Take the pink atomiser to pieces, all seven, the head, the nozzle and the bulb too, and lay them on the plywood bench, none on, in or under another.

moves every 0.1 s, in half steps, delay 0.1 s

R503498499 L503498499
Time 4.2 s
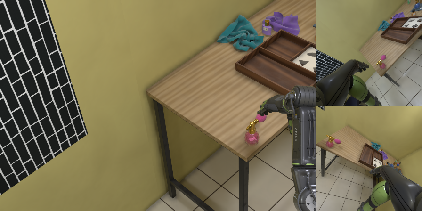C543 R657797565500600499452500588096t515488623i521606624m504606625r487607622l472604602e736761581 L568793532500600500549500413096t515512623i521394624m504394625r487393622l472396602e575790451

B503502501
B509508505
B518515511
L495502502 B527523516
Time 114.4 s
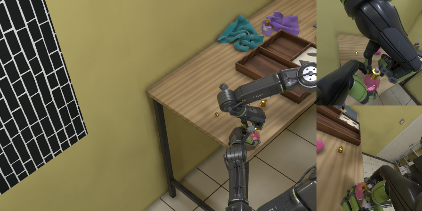C543 R553846576501600500597499526012t516528624i515564625m507546562r490543556l478542551e600780568 L552858575567562542553500415049t515486624i524422625m506420625r490457556l478458551e529836458

R503496499500452500500
R503496499500450500500
R504498500500450500500
R504496500500450500500
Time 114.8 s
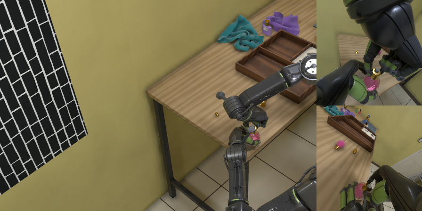C543 R553846576501600501580499560012t516528624i515564625m507546562r490543556l478542551e602774571 L552858575567562542553500415049t515486624i524423625m506420625r490457556l478458551e529836458

R504496500500450500500
R503498499500448500500
R503498499500446500500
R503496499500448500500
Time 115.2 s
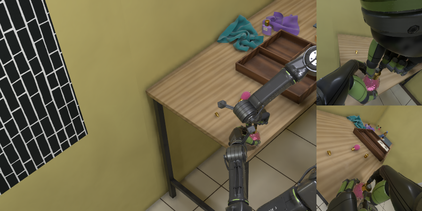C543 R553846576501600501551499586012t516528624i515564625m507546562r490543556l478542551e605768574 L552858575567562542553500415049t515486624i524423625m506420625r490457556l478458551e529836458

R504496501500446500500
R504496501500440500500t498511498
R503496499500438500500
R503498499500438500500
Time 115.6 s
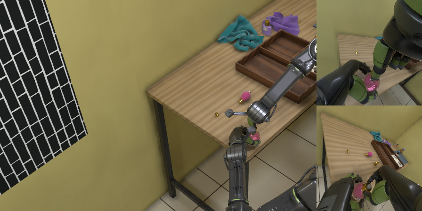C543 R553846576500600501510499600012t516528624i515564625m507546562r490543556l478542551e610762579 L552858575567562542553500415049t515486624i524423625m506420625r490457556l478458551e529836458

R504498500500432500500
R504496501500426500500
R502498501498424499500
R502498501500426500500
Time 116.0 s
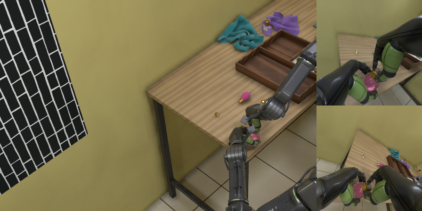C543 R553846576501600501458499591012t515528625i515564626m507546562r490543556l478542551e618757586 L552858575567562542553500415049t515486624i524423625m506420625r490457556l478458551e529836458

R504498501499430502500
R504498501499434502500
R502498501500438500500
R502498501498444499500
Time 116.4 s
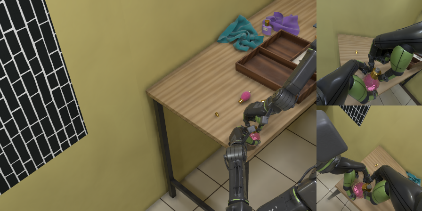C543 R553846576500600501418499557012t515528625i515564626m507546562r490543556l478542551e628756594 L552858575567562542553500415049t515486624i524423625m506420625r490457556l478458551e529836458

R502498501497448501500
R504498501499450502500
R502498501500452500500
R501498503500464500500 Li499512499
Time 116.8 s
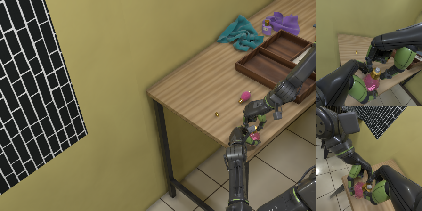C543 R553846575500600501402499520012t515528625i515564626m507546562r490543556l478542551e635756599 L552858575567562542553500415049t515486624i524423625m506421625r490457556l478458551e529836458

R501498503499482502500t501510497
R501498503
R502498501498500499500
Lt501473494i499512498
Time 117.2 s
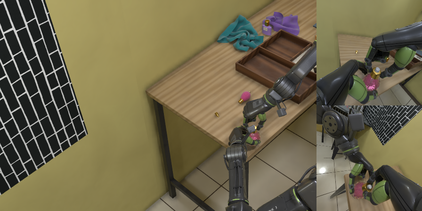C543 R553846576499600501400499507012t515528624i515564625m507546562r490543556l478542551e636755599 L552858575567562542553500415049t516486624i524422626m506420625r490457556l478458551e529836458

Lt501474494m499514496
Lt501475495i499511498
hold
R503496499 Lt501474494
Re504508506 Lt501472494i499512498
R503494499
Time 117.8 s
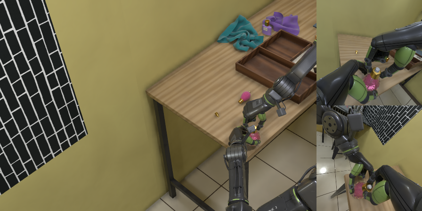C543 R553846576499600500400499507012t515528624i515564625m507546562r490543556l478542551e636755599 L552858575567562542553500415049t516486624i524422626m505420625r490457556l478458551e529836458

Re504508506 Lt501471493i499513498m500515496
R503494499
R503498499e497496497
hold
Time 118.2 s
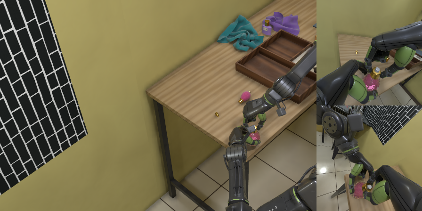C543 R553845576499600500400499507012t515528624i515564626m507546562r490543556l478542551e637757600 L552858575567562542553500415049t516486624i524422626m506420625r490457556l478458551e529836458

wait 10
Lt500472494m500515496
hold
hold
hold
hold
R503498499t501506499i501494499 Lt500473494i499512498m500514496
Rt500501500i500499500
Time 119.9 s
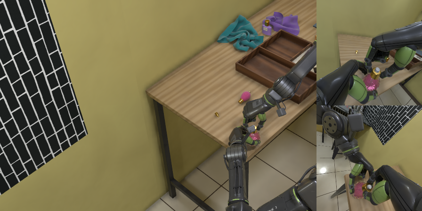C543 R553846576499600500400499507012t515528624i515564625m507546562r490543556l478542551e637756600 L552858575567562542553500415049t515486624i524423626m506420625r490457556l478458551e529836458

Rt500498500i500502500
Rt500496500i500504500
hold
hold
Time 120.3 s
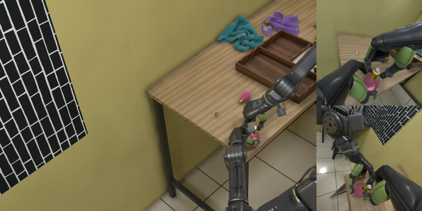C543 R553846575499600500400499507015t515525625i516566626m507546562r490543556l478542551e637756600 L552858575567562542553500415049t514486624i524423626m506420625r490457556l478458551e529836458

Rt499500500i500502500m500499505r500498504l500499502
Rm500499506l500498505
Rt500501500m499500506r500498507l500499504
Rm499500506r500500504 Lt503473494
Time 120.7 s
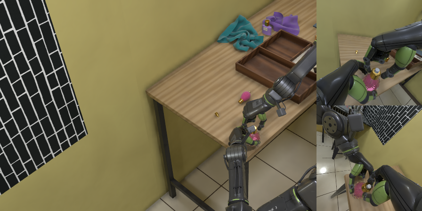C543 R553846576499600500400499507018t515524625i516570626m507544567r490541559l478540554e637756600 L552858575567562542553500415049t514486624i524423626m506420625r490457556l478458551e529836458

Rm499499505r500500502l501499503
Rm500499504r500500502
Rm500500502r500500502l501499503
R503498499500510500500m500500502r500500502
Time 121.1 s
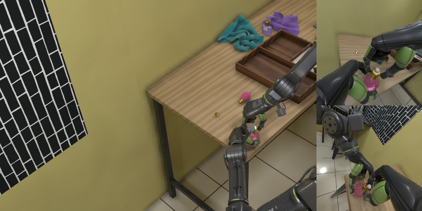C543 R553846576499600500400499507017t515524624i516570626m506544573r490541563l479539558e637756600 L552858575567562542553500415049t515486624i524423626m506420625r490457556l478458551e529836458

R504498500500528500500r500500502l500500502
R504498500500542500500l500500501
R502498501500548500500r500499501
R502498501500550500500r500499501
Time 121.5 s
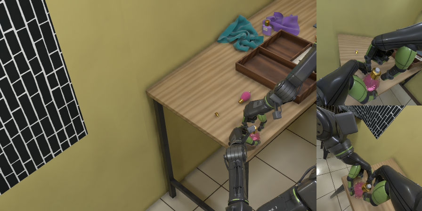C543 R553846576500600500405500530017t515524624i516570626m506543574r490541565l479539560e636758600 L552858575567562542553500415049t515486624i524423626m506420625r490457556l478458551e529836458

R503498499502554501500
R503500499502556501500
R503498499500558500500
R503498499500560500500
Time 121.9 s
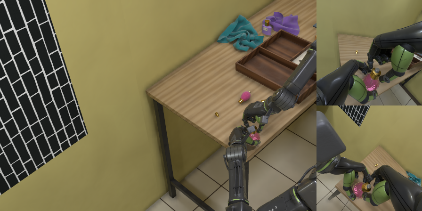C543 R553846576499600501425499566017t515524624i516570626m506543574r490540566l479539560e629759596 L552858575567562542553500415049t515486624i524423626m506420625r490457556l478458551e529836458

R503498499500560500500
R503498499500560500500
R502498501500560500500
R503498499500560500500
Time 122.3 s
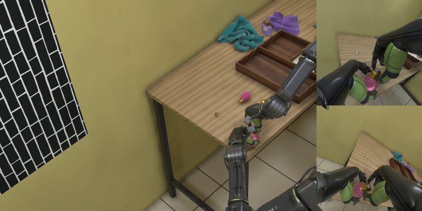C543 R553846576500600500462499593017t515524624i516570626m506543574r490540566l479539560e621761590 L552858575567562542553500415049t515486624i524423626m506420625r490457556l478458551e529836458

R503498499500560500500
R502498501501560498500
R502498501501560498500
R502498501502560501500 Lt504473494i498512498
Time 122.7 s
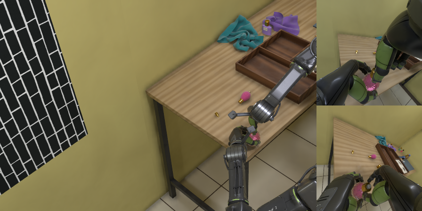C543 R553846576500600501508499600017t515524624i516570626m506543574r490540566l479539560e613765584 L552858575567562542553500415049t515486624i524423626m506420625r490457556l478458551e529836458

R503498499502558501500
R503498499500556500500
R504498501500554500500
R504498501500552500500 Lt502472493
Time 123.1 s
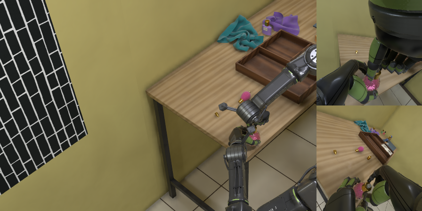C543 R553846576501600501550499587017t515524624i516570626m506543574r490540566l479539560e607770578 L552858575567562542553500415049t516486624i524422625m506420625r490457556l478458551e529836458

R503498499500550500500
R503498499500550500500
R504498501499550502500
R504500501499548502500
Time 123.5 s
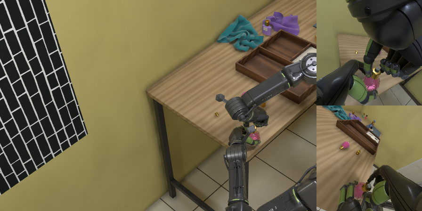C543 R553846576501600501580499561017t515524624i516570626m506543574r490540566l479539560e603776574 L552858575567562542553500415049t516485624i524422625m506420625r490457556l478458551e529836458

R502498501500546500500
R503498499500546500500
R504498500500546500500
R504498500500542500500
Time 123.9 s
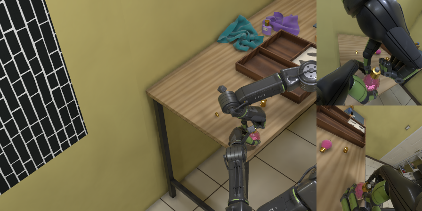C543 R553846576501600500596499528017t515524624i516570626m506543574r490540566l479539560e601781570 L552858575567562542553500415049t516486624i524422625m506420625r490457556l478458551e529836458

R504498500500540500500 Lt501472494i499513498m500515496
R504498500500540500500
R503498499502534501500
R503498499501518503500
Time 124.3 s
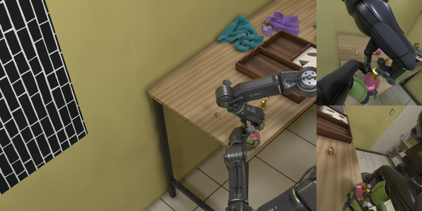C543 R553846576501600500600499498017t515524624i516570626m506543574r490540566l479539560e599785567 L552858575567562542553500415049t516486624i524422625m506420625r490457556l478458551e529836458

R504498500
hold
R504498500500500500500
hold
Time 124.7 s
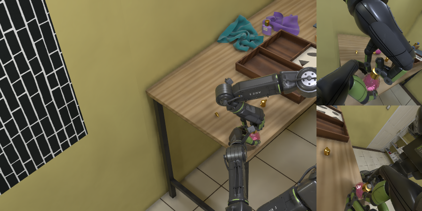C543 R553846576500600500600500493017t515524624i516570626m506543574r490540566l479539560e599784566 L552858575567562542553500415049t515486624i524423625m506420625r490457556l478458551e529836458

hold
hold
Rt500505500i500494500
hold
Rt500505500i500493500 Lt501473494i499512498m500514496
